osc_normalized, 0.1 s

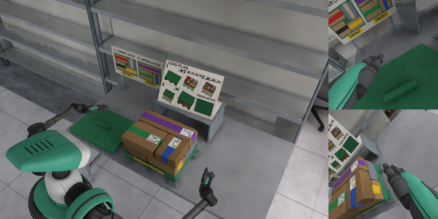R 575 -288 286, -7 96 -28, 86 -9 -51, 30, tips 56 104 74, 27 145 95, 5 153 102, -17 145 98, -40 123 85. L 529 583 121, 11 -14 -98, -96 -25 -7, 30, tips 56 -104 74, 27 -144 97, 4 -154 102, -17 -145 98, -40 -123 85. Base. Camera -120 -862 1643, 48 54 -70, 73 -69 -3

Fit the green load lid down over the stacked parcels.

[0.000, 0.000, 0.000, 0.000, 0.000, 0.000, 0.37, 0.000, 0.000, 0.000, 0.000, 0.000, 0.000, 0.000, 0.000, 0.000, 0.000, 0.000, 0.000, 0.000, 0.000, 0.000, 0.000, 0.000, 0.000, 0.000, 0.000, 0.000, 0.25, 0.100, 0.112, 0.063, -0.006, 0.050, 0.050, 0.000, 0.044, 0.037, -0.001, 0.052, 0.048, -0.001, 0.005, 0.011, 0.000, 0.000, 0.000]
